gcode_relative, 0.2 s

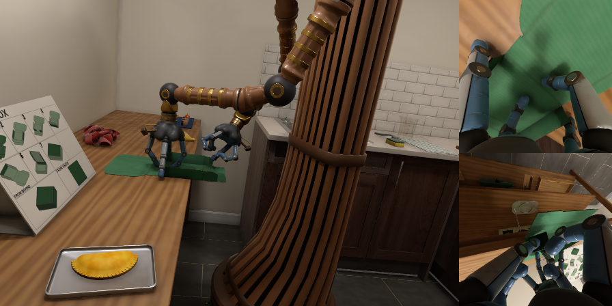R 347 -120 875, 59 28 -76, 55 55 63, 15, tips 0 0 179, 34 0 132, 0 34 132, -34 0 132. L 544 -89 859, 0 0 -100, 97 -25 -1, 47, tips 0 32 178, 125 0 174, -1 -35 178, -127 0 173. Camera 733 1163 1297, -33 -90 -28, -94 30 13

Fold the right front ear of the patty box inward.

T1 G91 G1 X4.2 Y3.6 Z0.5 A0.9 B0.2 C-3.9 S14.6
T2 G91 G1 X0.0 Y0.0 Z0.0 A0.0 B0.0 C0.0 S51.8
